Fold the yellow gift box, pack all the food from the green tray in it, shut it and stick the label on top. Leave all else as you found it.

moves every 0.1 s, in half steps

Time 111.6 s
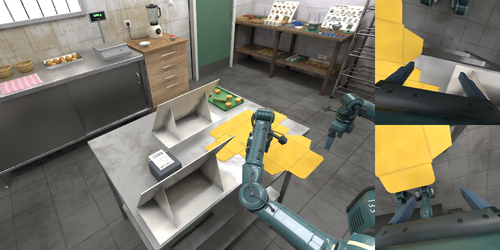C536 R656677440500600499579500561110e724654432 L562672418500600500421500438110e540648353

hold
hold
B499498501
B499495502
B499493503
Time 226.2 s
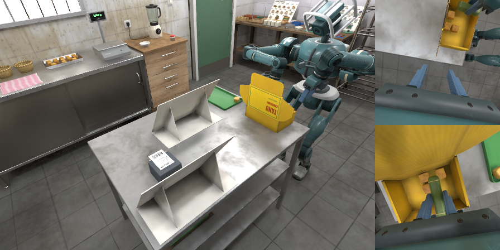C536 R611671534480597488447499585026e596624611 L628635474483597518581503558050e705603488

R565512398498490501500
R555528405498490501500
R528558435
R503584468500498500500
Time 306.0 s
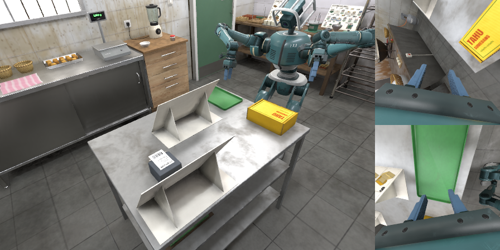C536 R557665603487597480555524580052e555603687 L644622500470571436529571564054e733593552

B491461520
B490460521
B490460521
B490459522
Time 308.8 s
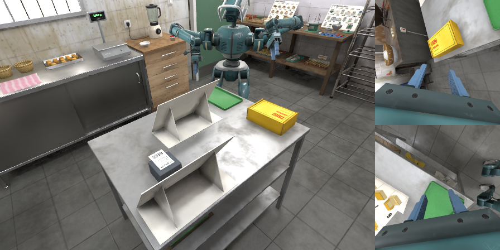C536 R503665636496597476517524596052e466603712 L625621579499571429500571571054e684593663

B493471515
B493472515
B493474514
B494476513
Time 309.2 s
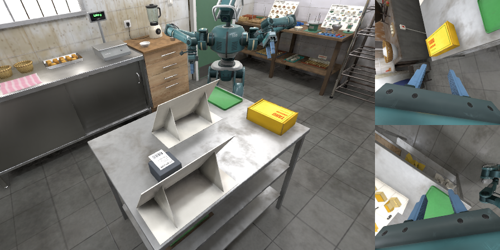C536 R497665638497597476513524596052e457603713 L621621586503571429497571571054e676593673

B494478512
B495479511
B495480510
B495481510
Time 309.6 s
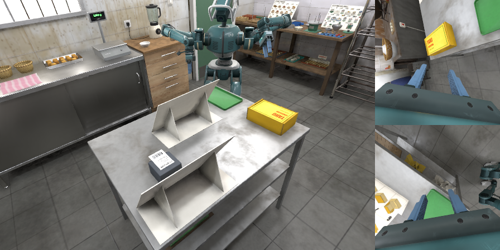C536 R493665639498597476510524597052e449603713 L618622591505571429495571570054e670593680

B496483509
B496485508
B497487507
B497488506
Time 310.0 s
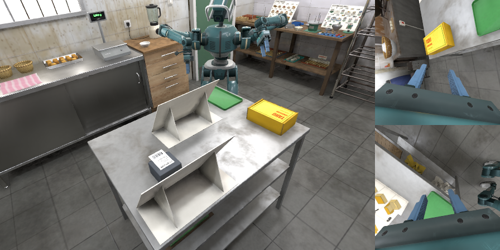C536 R489665640499597476508524597052e444603713 L616622595507571430493571570054e666593686

B497490505
B498492504
B498494504
B499495503
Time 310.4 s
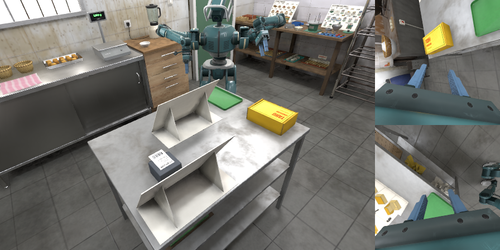C536 R488665641499597476506524597052e441603712 L615622597507571430492571570054e663593689

B499497502
hold
B500499500
B501498500
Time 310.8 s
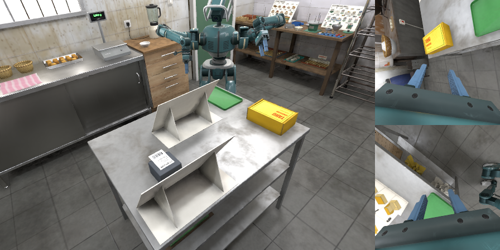C536 R487665641499597476506524597052e440603712 L615622598508571430492571570054e662593689

B502497501
B502496501
B503494501
B504492502
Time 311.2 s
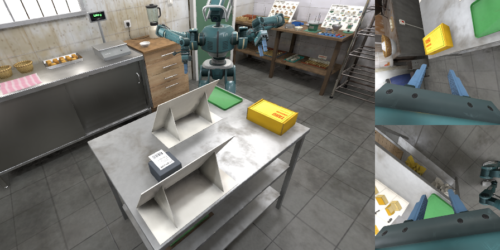C536 R485665640499597476506524597052e438603711 L613622597508571430492571570054e661593689

B505491503
B505490503
B505489503
B506487503
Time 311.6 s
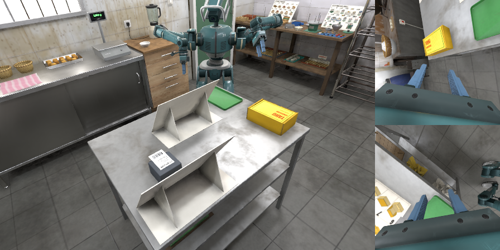C536 R482665637499597476505524597052e434603709 L610622596508571430491571570054e657593688

B507486503
B508485504
B509484504
B510482505
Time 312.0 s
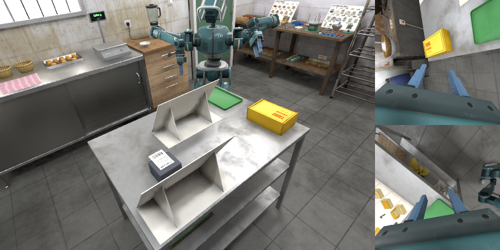C536 R476665634499597476504524597052e428603705 L604622594509571430490571570054e651593687

B510481505
B510480505
B511479505
B512478506
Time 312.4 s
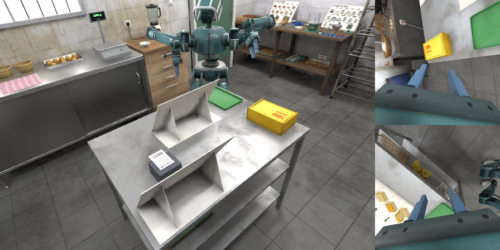C536 R469665629500597476502524597052e420603700 L598622591510571430489571570054e643593685

B512476506
B513475506
B513474507
B514473507
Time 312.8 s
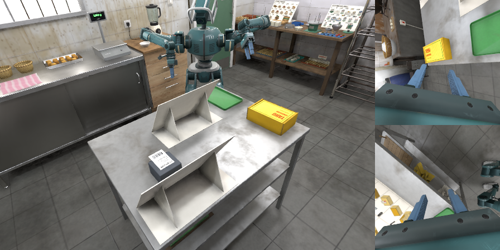C536 R460665623500597476500524597052e410603693 L589622588512571430488571570054e633593682

B515472507
B515471508
B516470508
B516469508
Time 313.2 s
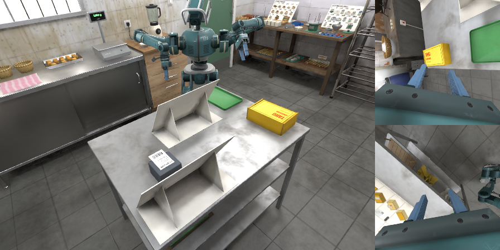C536 R449665616501597476498524597052e398603684 L580622583513571430486571569054e621593679

B517469508
B517468509
B517466509
B518466509
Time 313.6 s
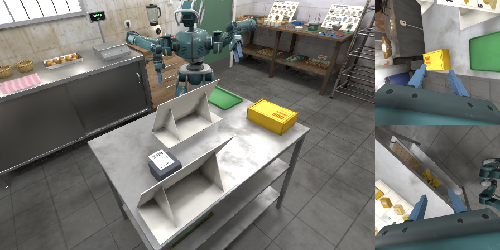C536 R438665607501597476496524597052e385603675 L569622578515571431484571569054e609593675

B519465509
B519464509
B519463509
B519463510
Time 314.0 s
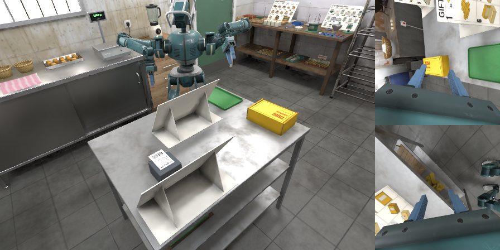C536 R426665598502597476493524597052e371603664 L558621572517571431483571568054e594593670

B520463510
B520462510
B520461510
B520460510
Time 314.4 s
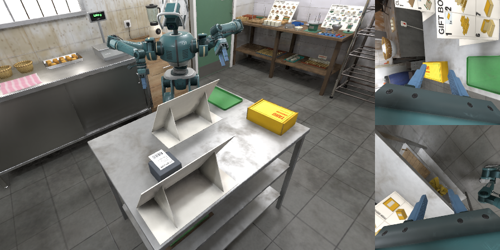C536 R413665587503597476490524597052e357603652 L546622566519571432480571568054e580593665

B521460510
B522460511
B522460511
B521459511
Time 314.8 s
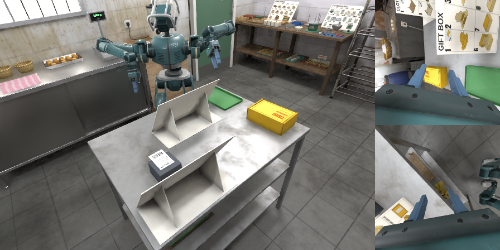C536 R400665576504597476487524596052e342603638 L534622558521571433478571567054e564593659

B521459510
B521459510
B522459511
B522458511
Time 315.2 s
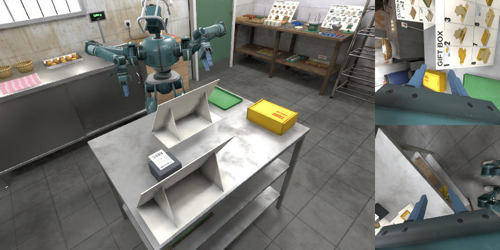C536 R387665564504597476484524596052e327603624 L521622551523571433476571567054e549593652

B522458511
B522458511
B522458511
B522458511
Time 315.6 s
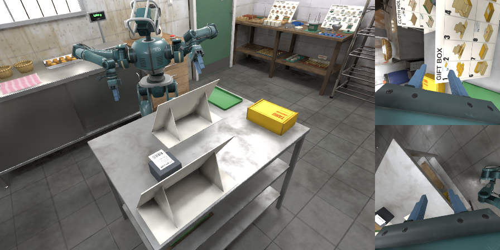C536 R374665551505597477481524595052e312603610 L509622542526571434474571566054e533593644

B522459511
B522459511
B522459511
B522459510
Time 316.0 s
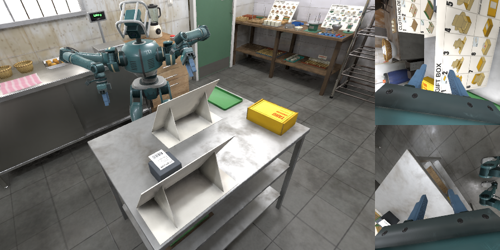C536 R362665538506597477478524594052e298603594 L497622534528571435472571565054e518593636

B521459510
B521459511
B521460511
B521460510
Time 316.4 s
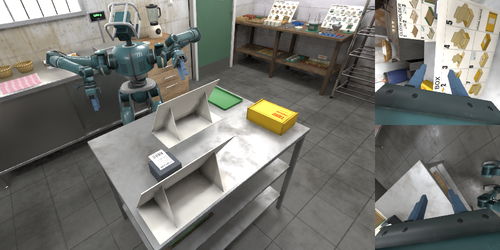C536 R351665525507597477475524594052e285603579 L485622525530571436470571564054e503593628

B521460510
B521461510
B520462510
B520462510
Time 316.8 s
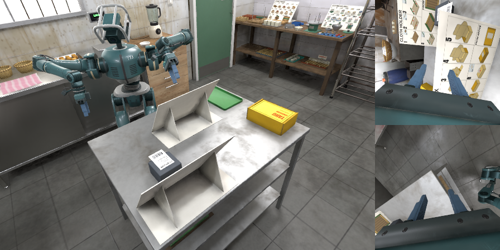C536 R340665512507597477472524593052e273603564 L475622516532571437468571563054e489593620

B520462510
B519463510
B518465509
B518465509
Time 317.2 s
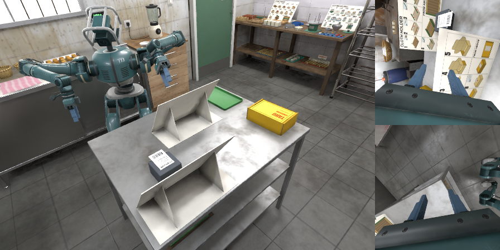C536 R331665499508597477469524592052e261603550 L465622507533571438466571562054e476593611

B518466509
B518466509
B518467508
B517468508
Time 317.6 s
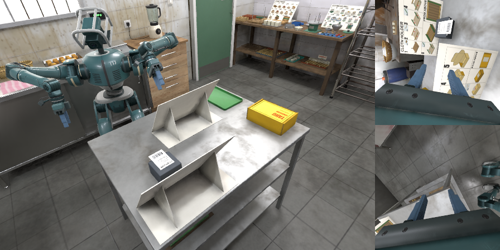C536 R322665488509597478467524591052e251603536 L456622499535571439464571561054e465593603

B516469508
B516470508
B515471508
B515471508
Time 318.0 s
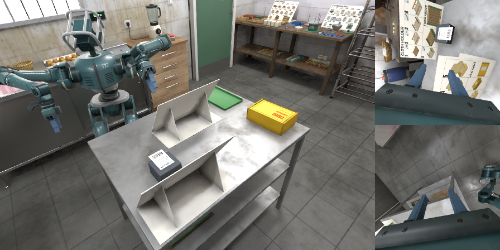C536 R315665477509597478465524590052e243603524 L449622492537571440463571560054e454593596

B514472507
B514474507
B513475506
B512476506
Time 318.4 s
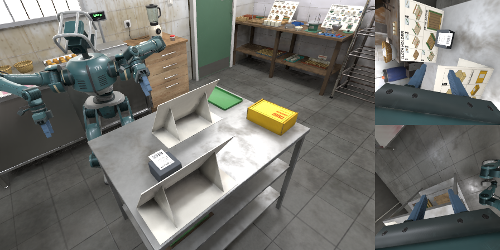C536 R309665468509597478463524590052e236603513 L442622485538571440462571560054e446593589

B512477506
B511479506
B511480505
B510481505
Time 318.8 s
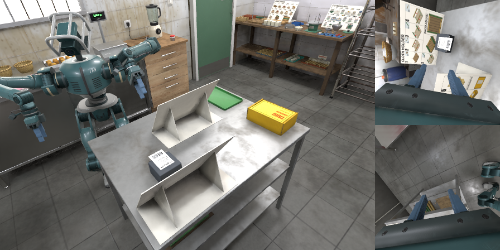C536 R304665460510597478461524589052e230603503 L437622480539571441461571559054e439593584

B509482505
B509483505
B508484504
B507485503
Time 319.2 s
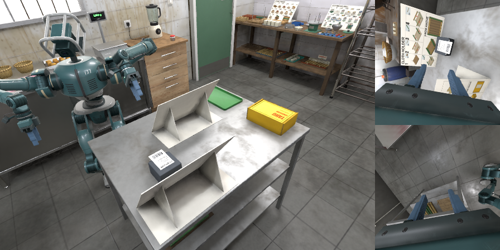C536 R300665454510597478460524589052e226603496 L433622475540571441460571558054e433593579

B507487503
B506488503
B505490503
B505491502
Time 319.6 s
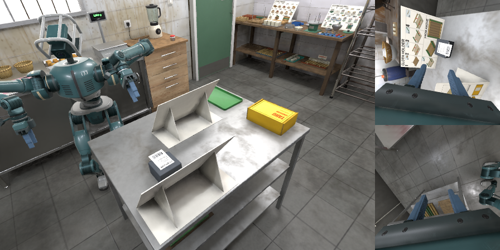C536 R298665450510597478459524588052e222603491 L430622472540571442460571558054e429593576

B504492502
B503494502
B503495502
B502497501
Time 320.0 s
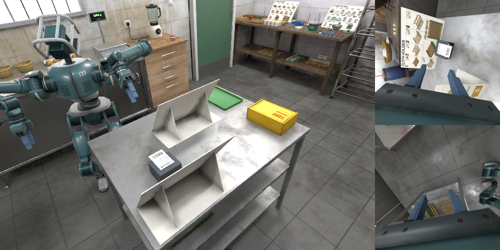C536 R296665448510597478459524588052e221603488 L429622471540571442459571558054e427593574

B501498500
hold
hold
hold
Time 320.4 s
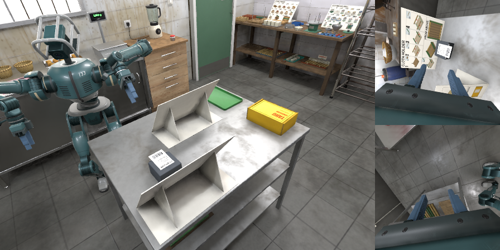C536 R296665447510597479459524588052e221603488 L429622471540571442459571558054e427593574

L511534484
L521566470500498500500
L527584464
L525580463500498500500
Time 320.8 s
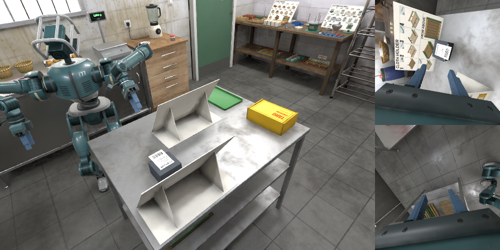C536 R296665447510597479459524588052e221603488 L433635465541571443459571558054e428597570

L525578463
L525578463500498500500e499524466
L524578465e497524466
L524578465498498499500e497528464
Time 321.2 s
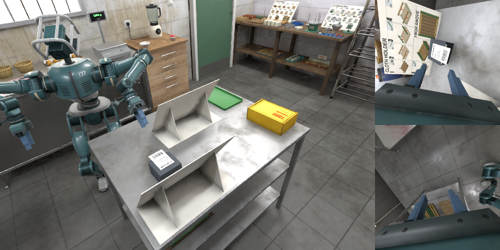C536 R296665447510597478459524588052e221603488 L438652457542571443458570557054e428603562

L524580465
L525580463500498500500
L525578463
L522572467e495552464
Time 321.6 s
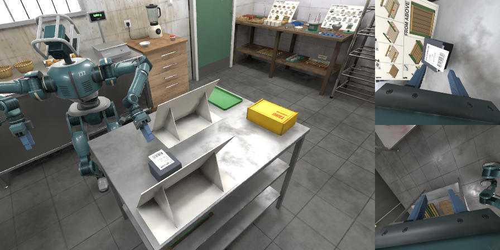C536 R296665447510597478459524588052e221602488 L444669449543571444457570557054e426611553

L514546481e499540479
hold
L500498500
hold
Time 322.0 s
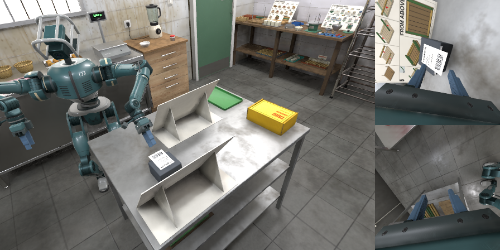C536 R296665448510597478459524588052e221603488 L445673447543571444457571556054e426616551

L503504497
L511522484500498500500
L519538470
L522542467
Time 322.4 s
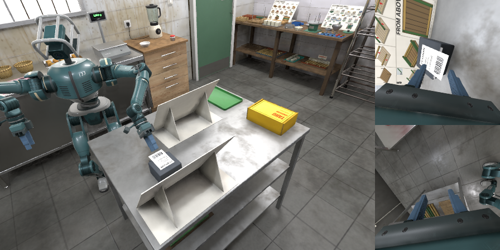C536 R296665447510597478459524588052e221603488 L448678443543571444457570556054e425619547

L520534474500500500460
L512514487498500499460
L504500495498500499460
L500496500500500500500
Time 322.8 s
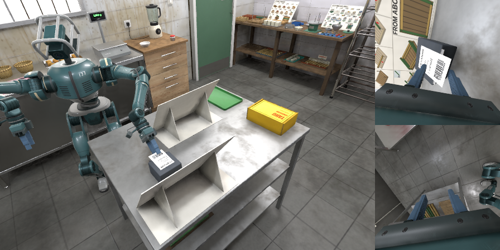C536 R296665447510597478459524588052e221603488 L450681440543570444457571556050e423623544

L500496500
L502480499500500500460
L505460495500500500463
L509454490
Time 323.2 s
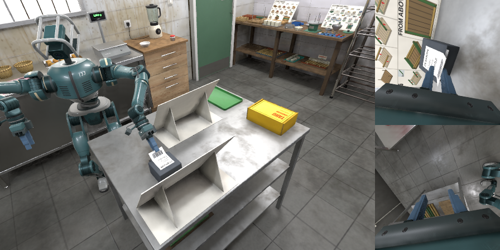C536 R296665447510597478459524588052e221603488 L450676440543571444456570556014e423621544

L506456493
L507444491
L509438488
L508430486
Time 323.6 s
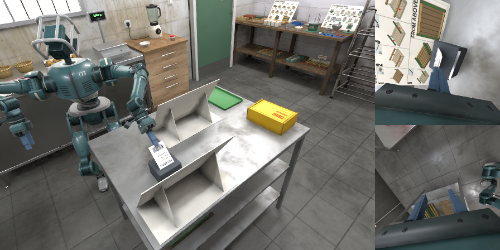C536 R296665447510597478459524588052e221603488 L452664438543571444456570556000e421618543

L509438488
L507462491
hold
hold
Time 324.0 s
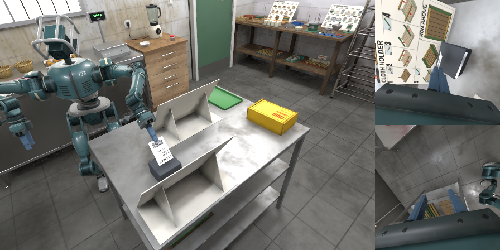C536 R296665447510597478459524588052e221603488 L453657437543571444456570556000e419615541

hold
L503458505498504499500
L504416507500506500500
L505394512500506500500
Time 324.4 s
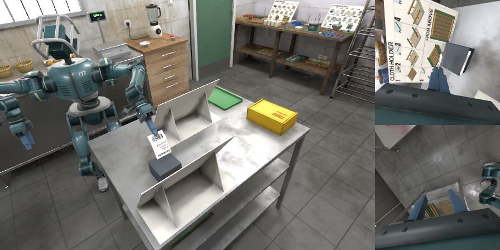C536 R296665448510597478459524588052e221603488 L453646438541571443458571557000e419612543

L505402514500510500500
L515408527500514500500
L523414544500518500500
L534428563500522500500
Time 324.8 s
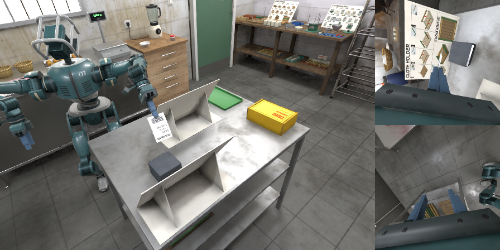C536 R296665447510597479459524588052e221603488 L457626445535571438465571561000e421606548

L541444576500528500500
L546456583500530500500
L542464580500528500500e533500567
L526478551500518500500
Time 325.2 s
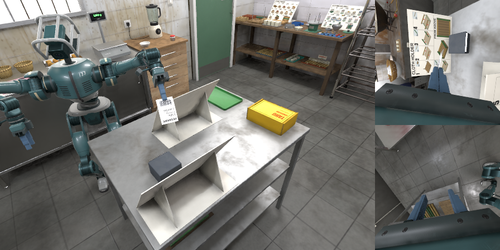C536 R296665448510597478459524588052e221603488 L466617462522570432478571567000e429605564

L507494519
hold
L501502498
hold
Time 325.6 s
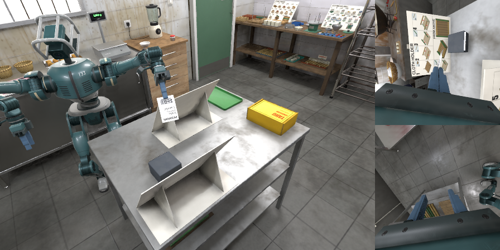C536 R296665447510597479459524588052e221602488 L466617463521571432479571567000e430605565

hold
B499502500
B498504499
B497505499
